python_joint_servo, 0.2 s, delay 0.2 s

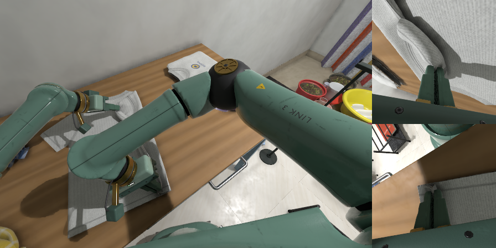R joints 94 -16 -108 91 137 -116 136, 286 57 818, -14 -41 -90, -21 90 -37, 3. L joints 52 42 -45 93 86 -69 35, 608 195 829, 43 -49 -76, 35 87 -36, 3. Torso joints 256. Base. Head -10 55. Camera 172 -12 1280, 57 -10 -82, -17 -98 0
right.servo_j([1.636, -0.276, -1.881, 1.593, 2.383, -2.032, 2.382])
right.gripper.move(0.003)
left.servo_j([0.912, 0.740, -0.781, 1.623, 1.500, -1.197, 0.619])
left.gripper.move(0.003)
torso.move(0.256)
base.move(0.000, 0.000, 0.000)
head.move(-0.174, 0.959)

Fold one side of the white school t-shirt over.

right.servo_j([1.630, -0.280, -1.884, 1.586, 2.378, -2.030, 2.380])
right.gripper.move(0.000)
left.servo_j([0.893, 0.743, -0.778, 1.607, 1.497, -1.175, 0.587])
left.gripper.move(0.000)
